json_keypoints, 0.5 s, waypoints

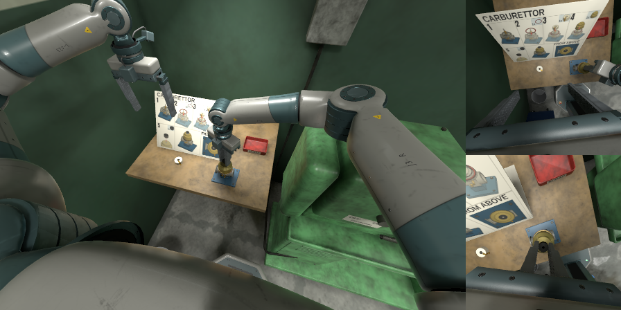R 522 191 973, 0 0 -100, -42 -91 0, 24. L 500 434 1203, 0 0 -100, 9 -100 0, 128. Base. Head 18 52. Camera 128 28 1562, 58 19 -79, 31 -95 0
{"right": {"points": [521.7, 191.3, 1092.7, 531.3, 211.4, 972.7, 512.6, 171.1, 972.7]}, "left": {"points": [499.7, 434.3, 1323.3, 506.0, 360.7, 1203.2, 493.4, 508.2, 1203.4]}, "base": [0.0, 0.0, 0.000], "head": [0.314, 0.907]}

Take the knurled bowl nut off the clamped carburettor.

{"right": {"points": [522.4, 190.9, 1096.6, 509.5, 204.1, 976.7, 534.7, 177.7, 976.6]}, "left": {"points": [499.6, 434.4, 1323.3, 505.9, 360.7, 1203.3, 493.3, 508.1, 1203.4]}, "base": [0.1, 0.2, 0.001]}
